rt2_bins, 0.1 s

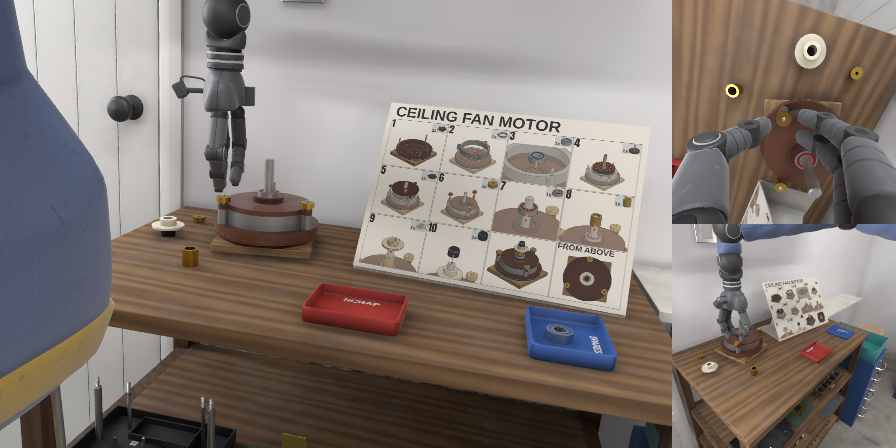R 795 54 128, 0 0 -100, 97 24 0, 34, tips 0 -29 176, 15 28 178, -15 27 178. Base. Camera -189 -428 350, 93 26 -26, 29 -96 7

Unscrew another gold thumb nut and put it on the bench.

0 128 128 124 128 128 116 199 128 128 128 128 128 128 128 128 128 128 128 128
